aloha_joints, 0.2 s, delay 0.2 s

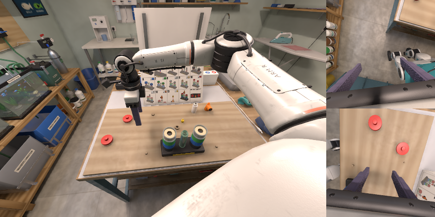R joints 101 24 -104 83 -79 82 -9, 511 -109 976, -1 0 -100, 92 -39 -1, 74. L joints 28 102 9 137 -54 106 -130, 231 335 1129, 0 0 -100, 0 -100 0, 128. Torso joints 402. Base. Head -29 44. Camera 142 -39 1374, 63 -34 -70, -48 -88 0
[0.483, 1.774, 0.165, 2.395, -0.947, 1.852, -2.262, 1.00, 1.754, 0.418, -1.814, 1.455, -1.374, 1.432, -0.163, 0.58, 0.402, 0.000, 0.000, 0.000, -0.501, 0.769]

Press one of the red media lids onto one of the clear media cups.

[0.486, 1.771, 0.163, 2.394, -0.947, 1.854, -2.261, 1.00, 1.614, 0.126, -1.808, 0.893, -1.390, 1.416, -0.418, 0.58, 0.402, 0.000, 0.000, 0.000, -0.500, 0.769]
